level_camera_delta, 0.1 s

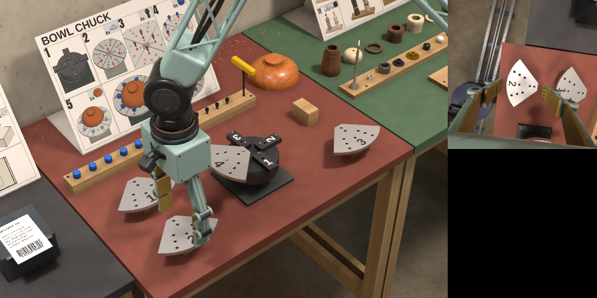R -113 1110 1064, 0 100 0, -61 0 79, 114. Camera 1192, -2 65 76, 100 3 0

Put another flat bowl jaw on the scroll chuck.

R500505500
